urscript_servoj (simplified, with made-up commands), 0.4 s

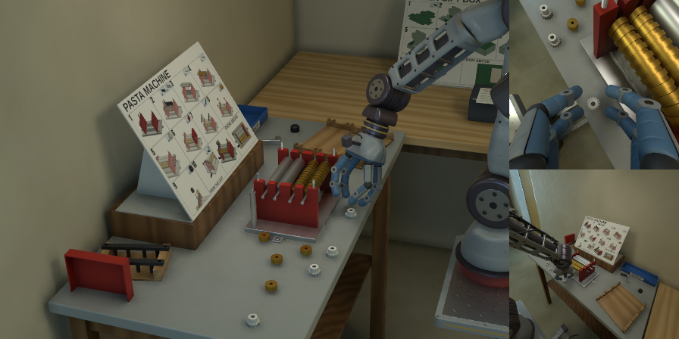R joints 11 -8 143 40 42 -10, 650 47 58, 25 39 -89, 86 -51 2, 33, tips 19 -24 147, 18 25 146, -18 24 146, -18 -24 146. Torso joints 209. Base. Camera 256 1614 976, 33 -82 -46, -94 -35 -5
servoj([0.1894, -0.1481, 2.4960, 0.6983, 0.7358, -0.1779])
rq_move(189)
set_thumb([0.019, -0.024, 0.147])
set_index([0.018, 0.025, 0.146])
set_middle([-0.018, 0.024, 0.146])
set_ring([-0.018, -0.024, 0.146])
set_torso([0.209])
set_base([0.000, 0.000, 0.0000])

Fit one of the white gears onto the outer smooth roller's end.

servoj([0.1801, -0.1365, 2.5015, 0.7077, 0.7194, -0.1855])
rq_move(197)
set_thumb([0.019, -0.021, 0.147])
set_index([0.018, 0.022, 0.146])
set_middle([-0.018, 0.021, 0.146])
set_ring([-0.018, -0.021, 0.146])
